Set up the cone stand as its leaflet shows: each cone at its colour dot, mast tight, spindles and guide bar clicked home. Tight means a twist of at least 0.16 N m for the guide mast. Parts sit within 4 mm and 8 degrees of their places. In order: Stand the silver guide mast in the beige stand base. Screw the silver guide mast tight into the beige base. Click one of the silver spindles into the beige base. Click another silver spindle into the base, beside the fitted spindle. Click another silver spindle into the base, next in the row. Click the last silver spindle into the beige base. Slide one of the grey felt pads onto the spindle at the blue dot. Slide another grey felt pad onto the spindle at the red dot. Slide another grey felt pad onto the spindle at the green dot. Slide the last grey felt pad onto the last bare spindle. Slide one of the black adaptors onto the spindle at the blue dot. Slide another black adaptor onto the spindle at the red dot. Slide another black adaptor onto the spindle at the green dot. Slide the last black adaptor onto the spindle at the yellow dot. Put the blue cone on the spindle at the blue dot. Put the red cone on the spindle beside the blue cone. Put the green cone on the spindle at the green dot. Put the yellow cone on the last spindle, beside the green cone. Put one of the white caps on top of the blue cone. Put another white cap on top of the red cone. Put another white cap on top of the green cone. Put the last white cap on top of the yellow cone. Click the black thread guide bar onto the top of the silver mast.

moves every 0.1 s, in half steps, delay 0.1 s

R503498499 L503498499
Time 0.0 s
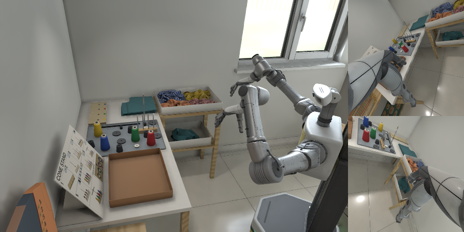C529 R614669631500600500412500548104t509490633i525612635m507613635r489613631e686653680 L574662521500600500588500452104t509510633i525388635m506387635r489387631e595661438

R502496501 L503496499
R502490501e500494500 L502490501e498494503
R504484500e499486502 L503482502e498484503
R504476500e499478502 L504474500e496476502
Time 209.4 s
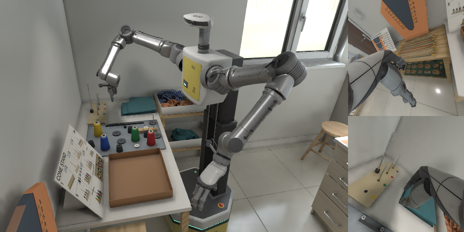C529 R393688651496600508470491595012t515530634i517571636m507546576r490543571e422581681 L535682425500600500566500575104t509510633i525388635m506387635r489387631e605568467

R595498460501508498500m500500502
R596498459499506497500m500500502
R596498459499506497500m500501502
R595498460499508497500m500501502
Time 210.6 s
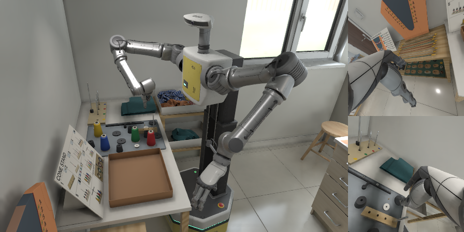C529 R456686624497600509484491598013t515530634i517571636m507547580r490543571e413593640 L535682425500600500566500575104t509510633i525388635m506387635r489387631e605568468

R556514478
R532526490
R514520497
R503506502498502499500
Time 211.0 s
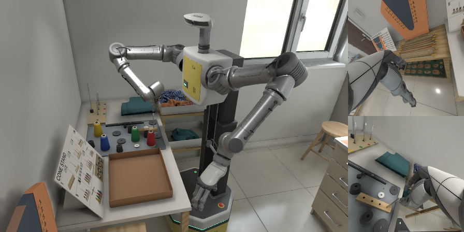C529 R468689618498600509486490599013t515530634i517571636m507547580r490543571e415601626 L535682425500600500566500575104t509510633i525388635m506387635r489387631e605568467

hold
hold
hold
R502500501
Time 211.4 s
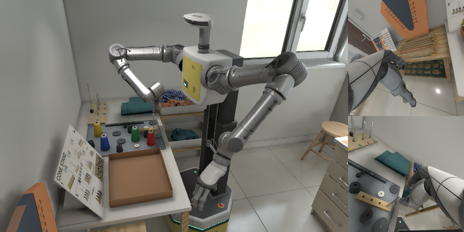C529 R468689618498600509487491599013t515530634i517571636m507547580r490543571e415601626 L535682425500600500566500575104t509510633i525388635m506387635r489387631e605568467

hold
hold
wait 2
R501528503
R500554504
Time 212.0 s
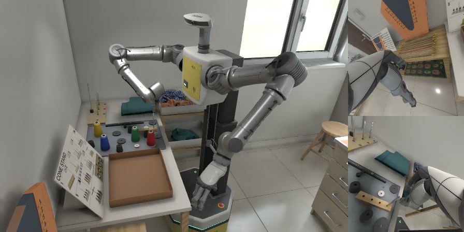C529 R468690618499600509487491599013t515530634i517571636m507547580r490543571e415602626 L535682425500600500566500575104t509510633i525388635m506387635r489387631e605568467

R500556504
R501546503
R501526503
hold
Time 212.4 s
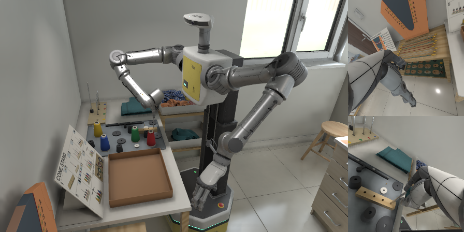C529 R468701618499600509487491599013t515530634i517571636m507547580r490543571e415611625 L535682425500600500566500575104t509510633i525388635m506387635r489387631e605568467

hold
Rt500502500i499498500
Rt501505500i500494500
Rt501505500
Rt501505500i501494500
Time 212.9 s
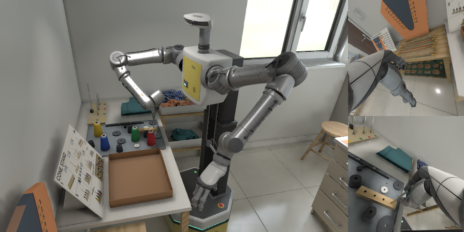C529 R468702618499600509487491599010t516532634i516569636m507547580r490543571e415612625 L535682425500600500566500575104t509510633i525388635m506387635r489387631e605568467

Rt501504500i501494500
Rt501504500i501494500
Rt501504500i501494500
R501500503t501504500i501494500
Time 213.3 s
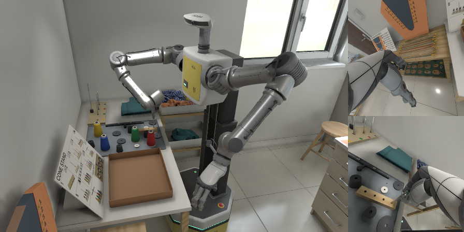C529 R468702618499600509487491599000t516538634i517561636m507547580r490543571e415612625 L535682425500600500566500575104t509510633i525388635m506387635r489387631e605568467

Rt500501500i500497499
Rt500505498i500494497m500500499
Rt501509497i501490496m500500496r500500497
Rt501511496
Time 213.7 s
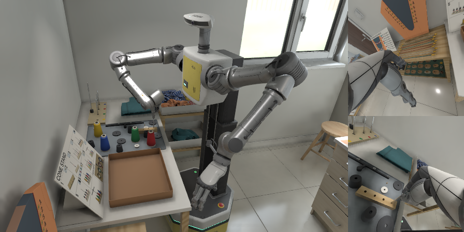C529 R468702618499600509487491599000t517539635i518559636m507547580r490543571e415612625 L535682425500600500566500575104t509510633i525388635m506387635r489387631e605568467

Rt501510497m500500497r500500497
R501494503t501510497i502490497m500500497r500500497
R501476503t501509497i502490496m500500497r500500497
R501456503t501510497m500500497r500500497
